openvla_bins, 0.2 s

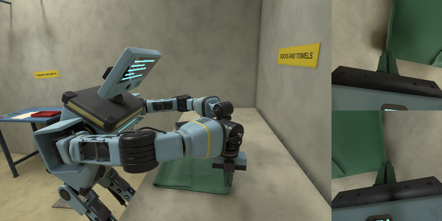R 231 268 616, 9 96 28, 96 -1 -26, 3. L 295 194 851, 9 96 27, -96 1 26, 3. Base. Camera 1326, -9 -96 -28

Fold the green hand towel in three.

108 105 126 128 127 130 10 106 106 126 129 127 131 10 128 128 128
